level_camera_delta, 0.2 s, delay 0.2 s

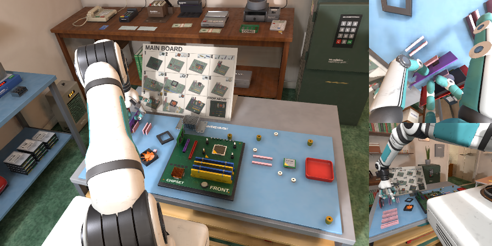R -294 731 899, 0 100 -1, -96 0 29, 22, tips 0 -19 132, 112 -36 129, 11 16 133, -11 16 132, -113 -37 129. Base. Camera 792, -7 65 75, 100 10 0

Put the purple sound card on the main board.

R500502499500500500496t500502499i500500500m499498499r501498499l501500501
